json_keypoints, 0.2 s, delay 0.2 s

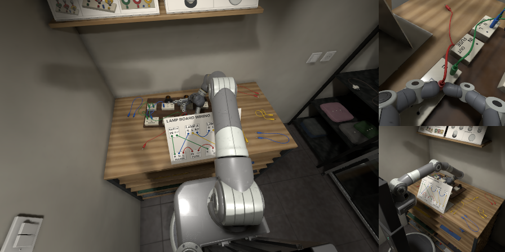R 664 58 63, -36 63 -68, 85 52 3, 4, tips 0 -16 157, 30 128 154, 0 12 160, -30 126 156. Base. Head -9 55. Camera 10 145 876, 57 -9 -82, -16 -99 0
{"arm": {"points": [707.7, -18.4, 145.1, 654.0, 51.4, 62.7, 674.9, 64.1, 63.4], "thumb": [0.0, -15.9, 157.5], "index": [30.3, 127.8, 154.0], "middle": [0.0, 11.9, 159.9], "ring": [-30.3, 125.6, 155.9]}, "base": [0.0, 0.0, 0.000], "head": [-0.163, 0.961]}

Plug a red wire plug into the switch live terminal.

{"arm": {"points": [707.7, -19.3, 144.1, 654.6, 50.7, 61.6, 674.2, 62.6, 62.3], "thumb": [0.0, -16.9, 157.5], "index": [30.3, 128.4, 153.4], "middle": [0.0, 12.9, 159.9], "ring": [-30.3, 125.7, 155.8]}, "base": [-0.1, 0.0, 0.001]}
